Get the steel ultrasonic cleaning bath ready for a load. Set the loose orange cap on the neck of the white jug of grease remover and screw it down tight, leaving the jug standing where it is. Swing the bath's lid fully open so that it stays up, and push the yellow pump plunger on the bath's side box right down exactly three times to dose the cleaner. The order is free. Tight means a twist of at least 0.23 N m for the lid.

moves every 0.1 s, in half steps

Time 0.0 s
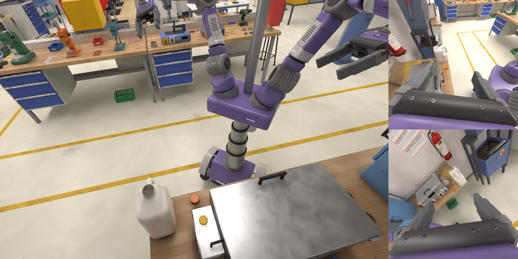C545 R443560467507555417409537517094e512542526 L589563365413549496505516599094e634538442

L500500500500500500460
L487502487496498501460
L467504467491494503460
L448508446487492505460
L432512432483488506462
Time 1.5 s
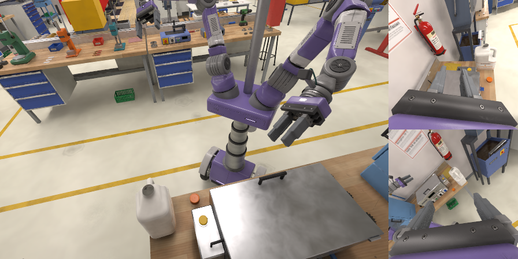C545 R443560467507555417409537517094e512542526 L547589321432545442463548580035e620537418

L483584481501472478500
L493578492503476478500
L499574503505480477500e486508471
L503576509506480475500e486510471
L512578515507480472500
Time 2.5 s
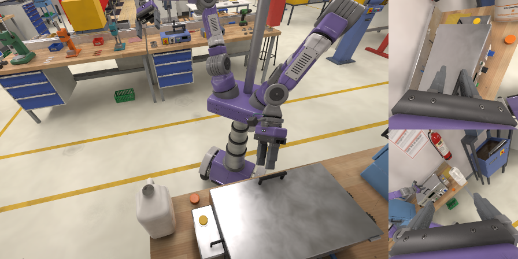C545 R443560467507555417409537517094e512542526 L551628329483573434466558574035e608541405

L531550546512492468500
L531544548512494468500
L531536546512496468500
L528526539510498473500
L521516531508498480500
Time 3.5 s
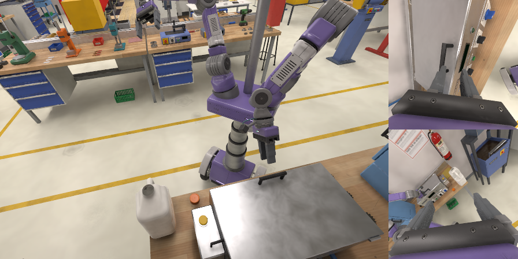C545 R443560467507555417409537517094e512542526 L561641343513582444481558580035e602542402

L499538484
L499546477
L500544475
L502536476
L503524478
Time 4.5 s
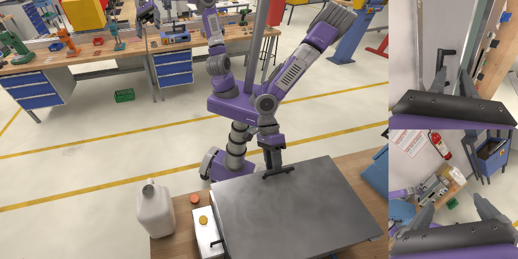C545 R443560468507555417409538517094e512542526 L562636330514578440482562576033e601544399

L515406433487500498500
L518412424487500498500
L521418419488500496500
L519420421488500496500
L519420421489500498500
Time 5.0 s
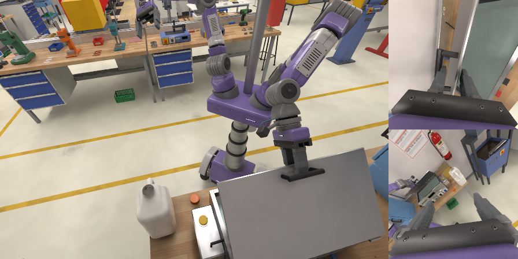C545 R443560467507555417409537517094e512542526 L566615313516572432484570570034e605542402

L519422421489500498500
L519426419487500498500
L519434415487500498500
L520444411488500496500
L522456404486500496500
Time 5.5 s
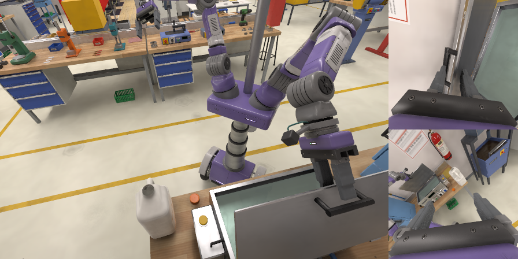C545 R443560468507555417409537517094e512542526 L572595287518563425486578562035e602546395

L522466399486500496500
L522478406489500498500
L519490415489500499500
L516498429491500499500
L511502447493500498500
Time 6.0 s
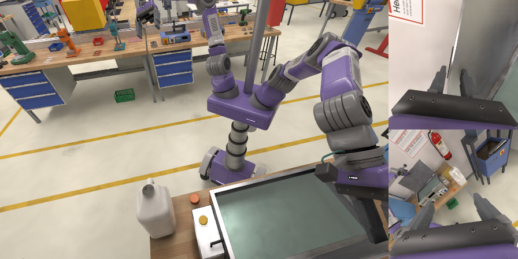C545 R443560467507555417409537517094e512542526 L578591264519556419487583554035e597559381

L505502471
L501502491
hold
hold
L491486524500500500465
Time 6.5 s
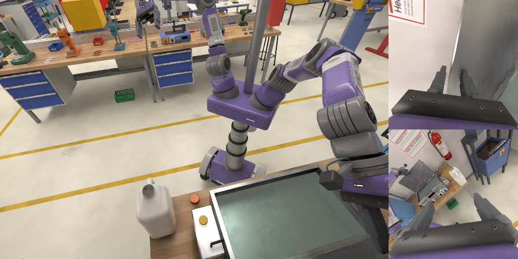C545 R443560467507555417409537517094e512542526 L578592262519555419487584553035e596562379

L479476550501498504500
L458490563506494511500
L435518563513492519500
L422544550517488524500
L419560536519486525500
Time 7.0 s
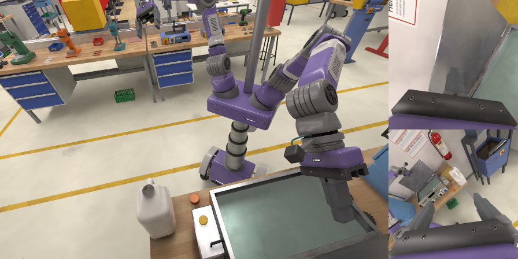C545 R443560467507555417409537517094e512542526 L563595277516565426471575559000e594555385

L416568533520486527500
L417564535521488529500
L419562534519488530500
L419564534518486528500
L416564533520486527500
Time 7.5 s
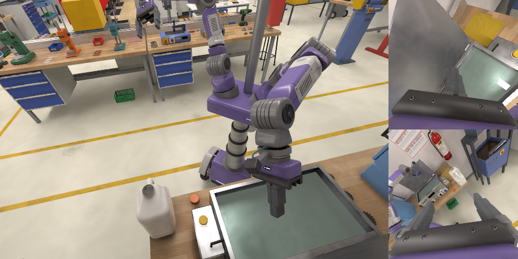C545 R443560467507555417409537517094e512542526 L540613287505580440445552566000e585562381

L414562534520488527500
L417562535518488528500
L417562535518486528500
L416562533518486528500
L416562533518488528500
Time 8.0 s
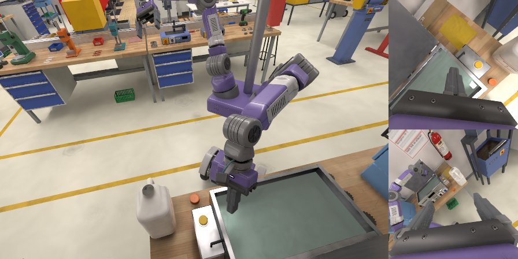C545 R443560467507555417409537517094e512542526 L517630296490589455427524564000e575572377

L419566530518488528500
L426570525517488524500
L443570518513492519500
L456568509509496514500
L471568502505496509500
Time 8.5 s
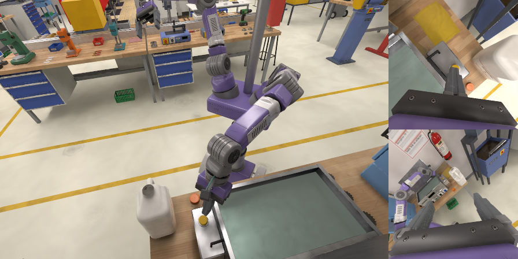C545 R443560467507555417409537517094e512542526 L500649301476591465419502559000e568584373

L478568497502498506500
L487564494
L494556494500500500500
L498538494e487522500
L499522498
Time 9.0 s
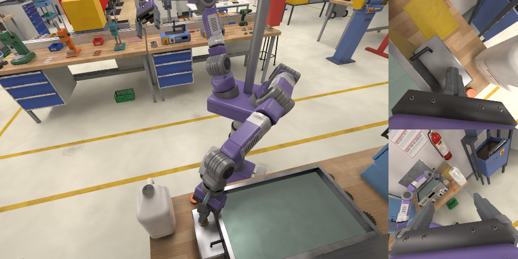C545 R443560467507555417409537517094e512542526 L498664300476591466419500559000e564595372

L497514499
L500516500
L500512500
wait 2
L500494500
L500480500
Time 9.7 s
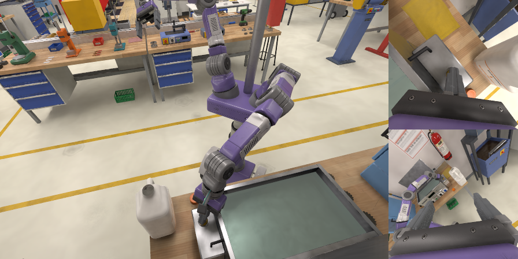C545 R443560467507555417409537517094e512542526 L497664300475591466419500559000e563595372

L500480500
L500494500
L500506500
L500514500
L500518500
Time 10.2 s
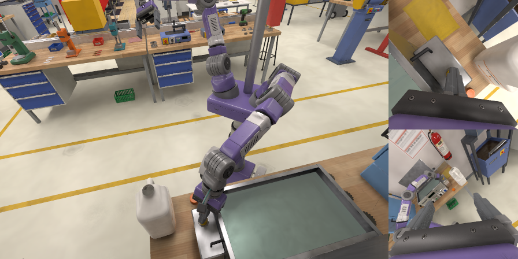C545 R443560467507555417409537517094e512542526 L497663300475591466419500559000e564595372

L500516500
L500510500
hold
hold
L500492500
L500480500
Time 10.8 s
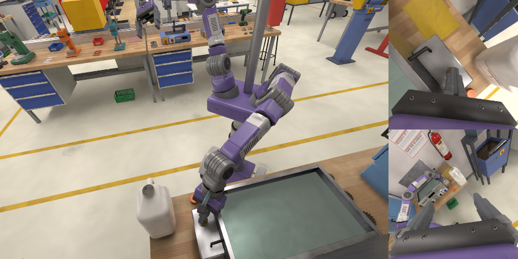C545 R443560467507555417409537517094e512542526 L497664300475591466419500559000e564595372

L500482500
L500494500
L500506500
L500514500
L500518500
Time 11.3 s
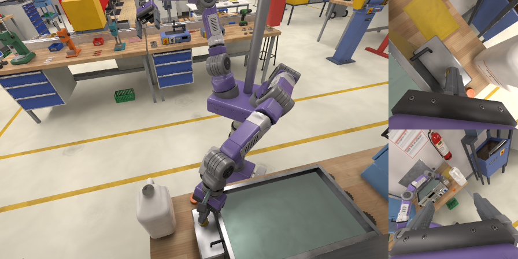C545 R443560467507555417409537517094e512542526 L497663300475591466419500559000e564595372

L500516500
L500510500
hold
hold
R495512480503496509478 L502480499
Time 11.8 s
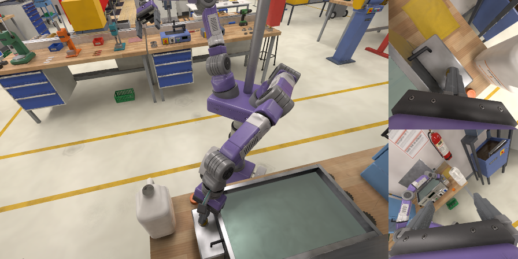C545 R443560467506555417408537517094e512542526 L497665300475591465419500559000e564596372

R490524459507492519500 L503450501
R486536441510488528500 L505420502
R485544431510482537500 L511408507
R485550425511480538500 L529410516497504503500
R486554422514480540500 L550426523494508506500e577400514
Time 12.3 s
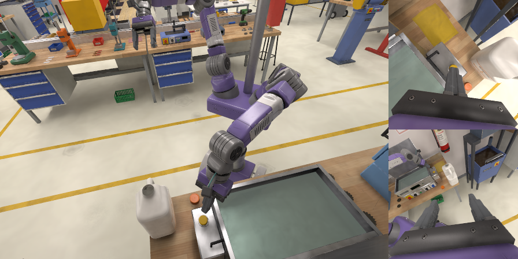C545 R440570451501563422401510506072e509541522 L501645302474590465420500560000e570582373

R492556422514478540500 L573446528492510507500
R495556424512476540500 L587464531493510509500
R493556424511474538500 L590474534491510510500
R495558425513474538500 L588478535491512510500
R498560427513474538500 L586478536491512510500
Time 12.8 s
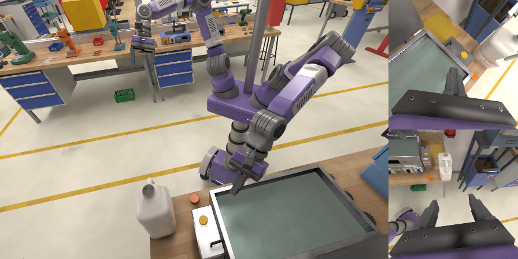C545 R438587428493572431407470479072e503539513 L526634311462583459427500568000e597559381

R501560430513474538500 L584480535492512507500
R504560431512472536500 L569482529494510506500
R506560430510470537500 L551488520496508506500
R508562430510470535500 L527494510
R511562433512470534500 L509500501498502501500
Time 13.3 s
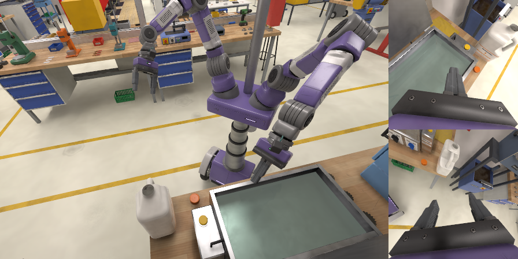C545 R440604409486576436432446451072e498537499 L540630317455579458431500573000e613551390

R513562434512470534500
R514562436512470534500
R518564437510468535500
R521564438509466533500
R524564441510468530500
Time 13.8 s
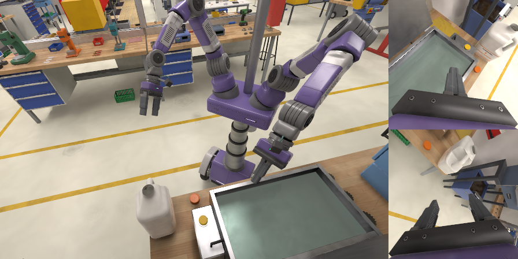C545 R445622391481577439470436429072e493539482 L540630317455579457432500573000e613551390

R525564443511468532500
R529564442509466533500
R529566443509466531500
R532566447509466531500
R535566448509466531500
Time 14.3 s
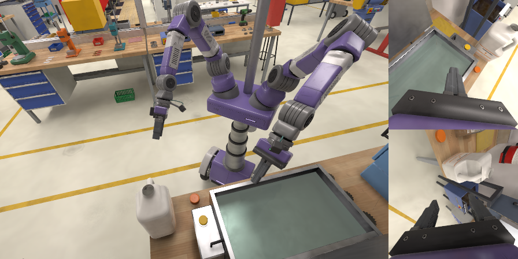C545 R453640375477576439514441421072e489545464 L540630317455579457432500573000e613551390

R539566448508464529500
R539566448506464530500
R539566453507464532500
R543566453507464532500
R548566456506466530500
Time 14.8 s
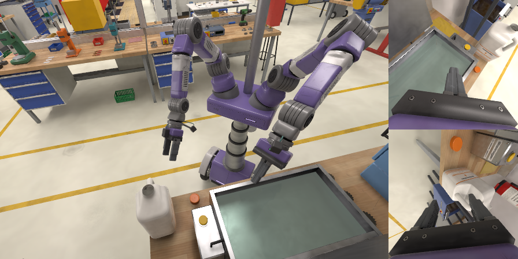C545 R464659362477574436556457430072e490555444 L540630317455579457432500573000e613551390

R549566458506466530500
R550566460506464530500
R552566461504464530500
R553566465504464530500
R558566467504464530500
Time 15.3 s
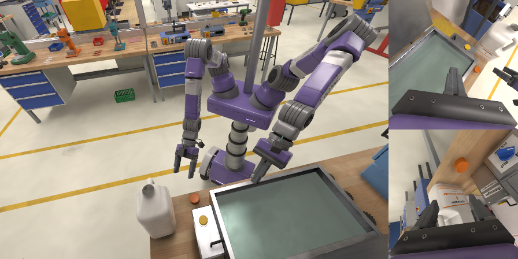C545 R478677351479570432586481453072e500568426 L540630317455579457432500573000e613551390

R557564470502466529500
R554558473501468527500
R544546481501474523500
R532532489501482516500
R515516495
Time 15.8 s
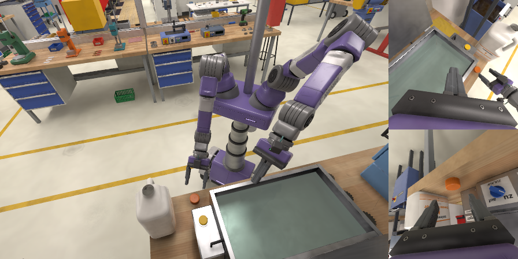C545 R490690345481567428597501475072e512581415 L540630317455579457432500573000e613551390

R506504498501498502500
hold
hold
R497512492499500498500 L500500500500500500540
R495526485 L500500500500500500540
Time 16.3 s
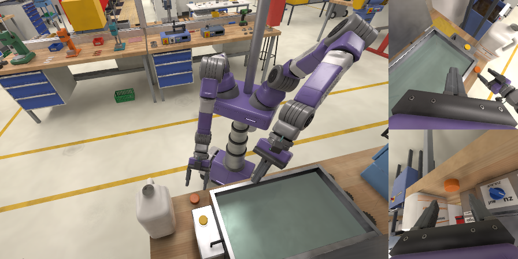C545 R490692344482567428597500476072e513583414 L540630317455578457432500573000e613551390

R493534481 L498500501500500500540
R495532480 L498500501500500500540
R495532480 L500500500500500500540
R495534479 L502500499500500500540
R494536477 L500500500500500500540
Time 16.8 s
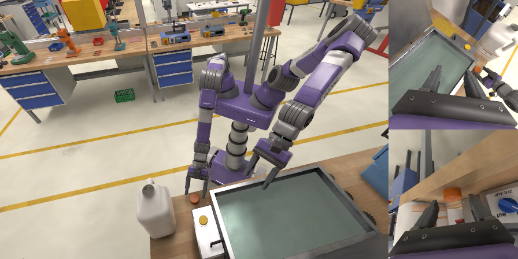C545 R489701338482567428597500476072e511593411 L540630317455579457432500573061e613551390

R495534479 L500500500500500500540
R498520488
hold
hold
R500500500500500500460
R500500500500500500460
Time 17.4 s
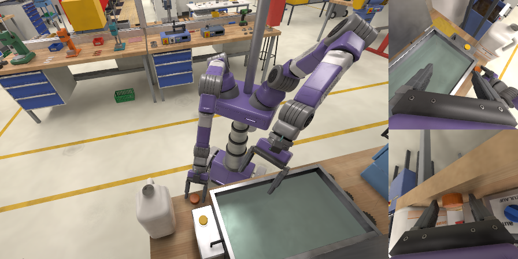C545 R488705336482567428597500475072e511599410 L540630317455578457432500573094e613551390

R500500500500500500460
hold
R500500500500500500460
R500500500500500500460
R500496500500500500490
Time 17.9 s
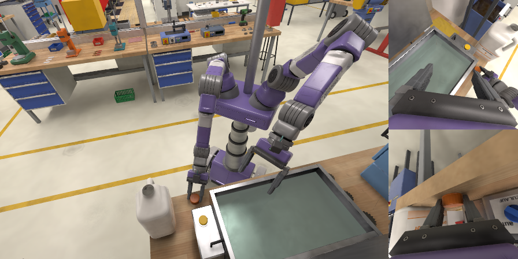C545 R488705336482567428597500475047e511599410 L540630317455579457432500573094e613551390

R500470500500498500490
R500438500500498500490
R500410500500494500500
R502398499500488500500
R501392497500486500500
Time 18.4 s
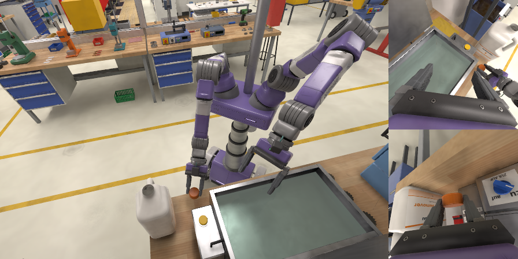C545 R489686336485567427598500480047e508583415 L540630317455578457432500573094e613551390

R500392500500484500500
R502392499500484500500
R499394498500484500500
R489396493501482497500
R476400487501482497500
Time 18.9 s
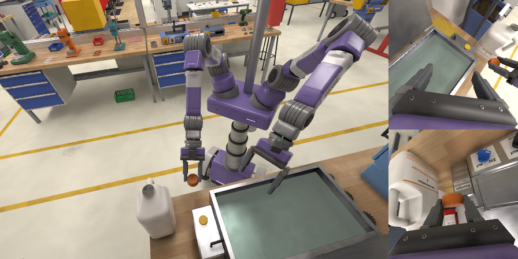C545 R489657335497567426600500496047e496564430 L540630317455578457432500573094e613551390

R454410478500482500500
R437424471498484501500
R419438467498486501500
R409450462499486498500
R406462460499488498500
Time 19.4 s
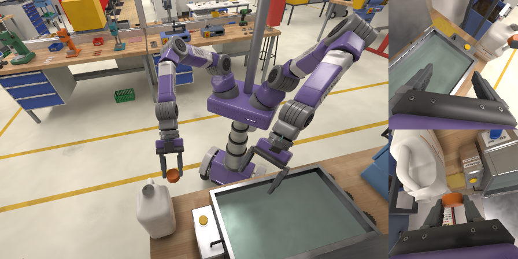C545 R471637327508567427599500511047e472576442 L540630317455578457432500573094e613551390

R410472461497488499500
R425484467498490501500
R440498474500494500500
R468502486
hold
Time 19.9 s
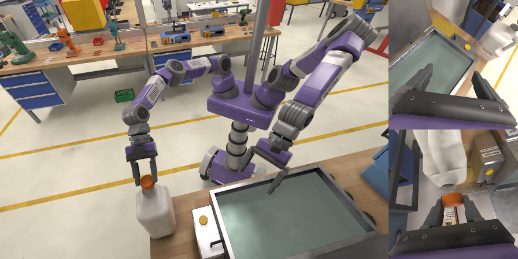C545 R453634320514567427598499518047e471594433 L540630317455579457432500573094e613551390

R499496498
hold
hold
R496512493
R494520489
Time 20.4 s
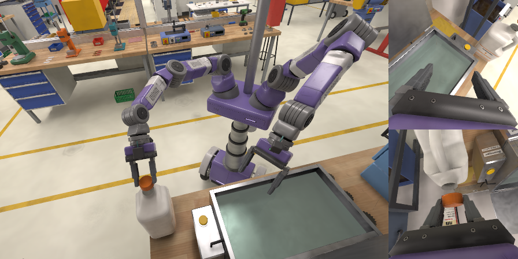C545 R452634319514567427598500518047e471595431 L540630317455579457432500573094e613551390

R497518491
R499510496
R500510500
R498510501
hold
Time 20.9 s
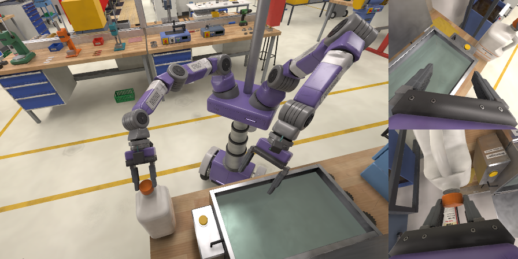C545 R451638318514567427598500518047e472598430 L540630317455578457432500573094e613551390

hold
hold
hold
R500508500
R500516500
R500520500
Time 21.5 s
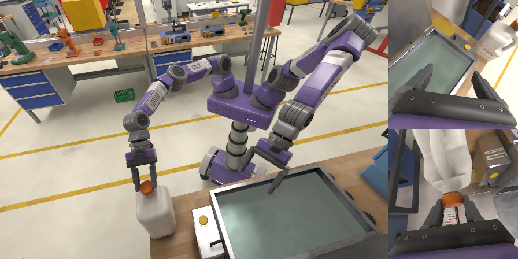C545 R451640318514567427598500518047e472599430 L540630317455579457432500573094e613551390

R500516500
R499508498500510500500
R499508498500524500500
R499508498500534500500
R499508498502542499500
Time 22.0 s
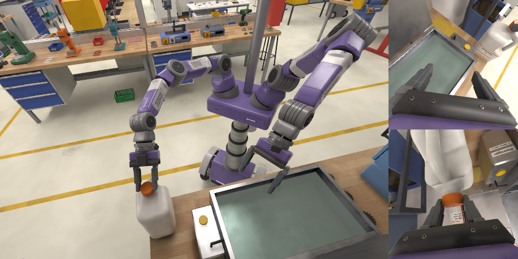C545 R451641318504567426600500506047e471592432 L540630318455578457432500573094e613551390

R499510498502548499500
R501510497502552499500
R499510498502554499500
R500510500502554499500
R500510500502554499500
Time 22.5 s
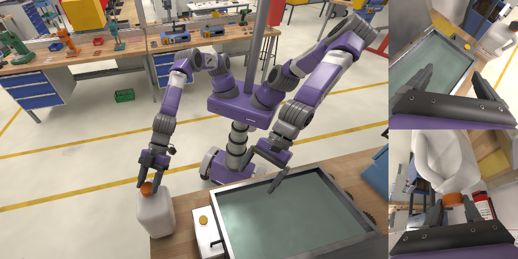C545 R450642318466567434589500455047e492577424 L540630318455578457432500573094e613551390

R500508500500554500500
R500506500500552500500
R500504500500548500500
R500502500500542500500
R502500499500532500500
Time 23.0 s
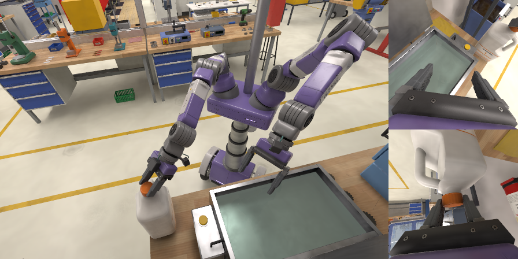C545 R450642319442567454562500421047e508586413 L540630317455579457432500573094e613551390

R502500499500518500500
hold
hold
R504500499500500500519
hold
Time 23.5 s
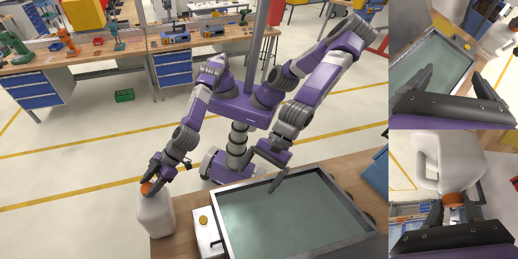C545 R450642319437567461552500415047e509590412 L540630317455579457432500573094e613551390

hold
hold
hold
hold
R497500499500498500500
R497500499500486500500
